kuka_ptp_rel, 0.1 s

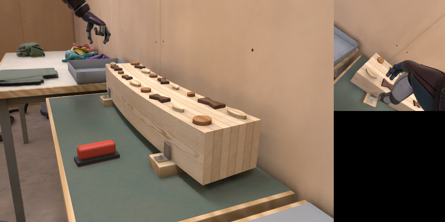R joints 92 37 -116 86 55 -74 109, 588 -233 1014, -1 0 -100, 68 -73 0, 40, tips 12 13 105, 20 66 105, 6 66 105, -8 34 54, -18 33 49. Torso joints 790. Base. Camera -356 -1117 1126, 82 48 -31, 51 -86 1

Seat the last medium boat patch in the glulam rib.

PTP_REL {A1 0.05, A2 0.15, A3 0.05, A4 0.55, A5 -0.11, A6 -0.29, A7 0.29}
GRIP(40.8)
